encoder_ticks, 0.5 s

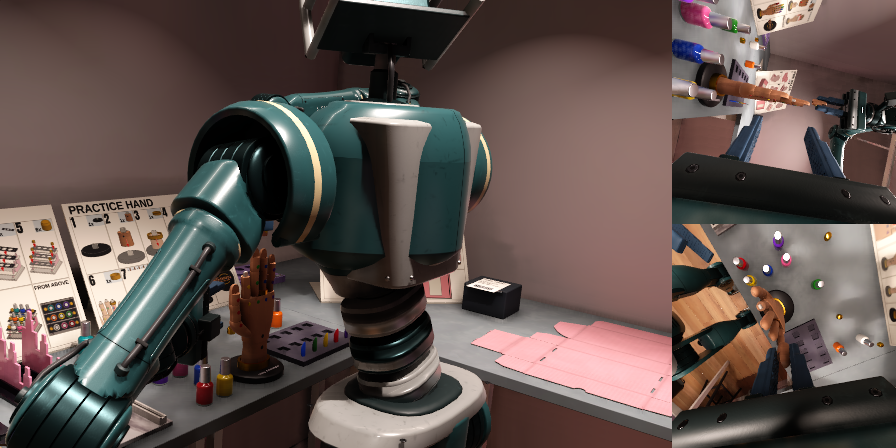R joints 114 43 -104 121 -73 84 -2, 365 -141 289, 0 -1 -100, 98 -21 0, 16. L joints -12 52 -37 130 137 -16 -19, 291 43 182, 38 -93 0, 0 0 100, 56. Torso joints 453. Base. Camera -479 772 527, 58 -79 -18, -79 -60 7
3350,2532,868,3428,1214,3005,2022,16,1907,2635,1632,3526,3611,1861,1833,56,453,0,0,2048

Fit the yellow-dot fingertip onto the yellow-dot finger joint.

3328,2413,874,3418,1206,2960,2125,8,1907,2636,1632,3527,3611,1862,1834,56,453,0,0,2048
